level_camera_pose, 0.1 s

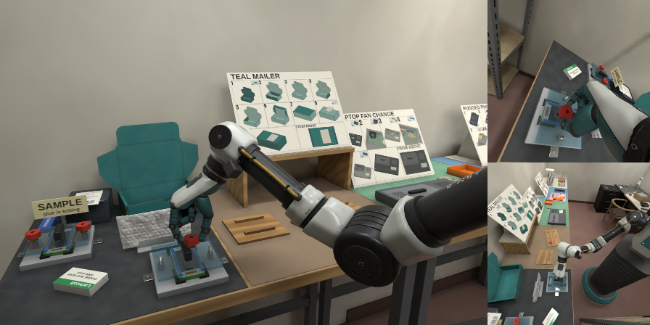R -116 332 610, 0 100 -1, -99 0 -12, 15, tips 15 26 124, 15 68 125, 6 45 63, -10 43 56, -22 41 51. Base. Camera 427, 0 27 96, 100 1 0
R471583403500600499401500488015t500500500i500500500m500500500r500500500l500500500 B500500500

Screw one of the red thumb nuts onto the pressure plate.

R457583404500600500400500503000t501510497i501490497l501500500
